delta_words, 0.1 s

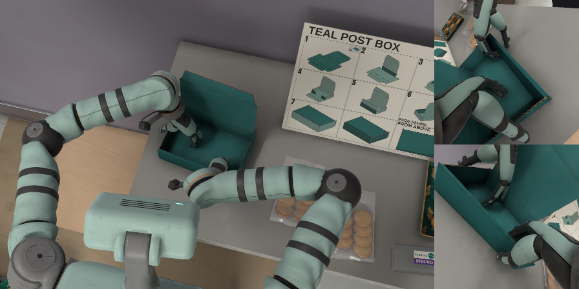R -8 1393 568, 0 100 0, 38 0 92, 23, tips 13 33 104, 18 69 105, 4 69 106. L -108 1386 683, -31 94 10, -90 -33 28, 75, tips 12 5 105, 18 -84 105, 3 -82 105. Base. Camera 1413, 0 90 43, 100 0 0

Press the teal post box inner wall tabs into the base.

R down 1 tipaway 0 close 4t500502500i500499500m500498500 L left 1 down 6 away 1 tipleft 1 open 5t500499500i500499500m499493500 B500500500
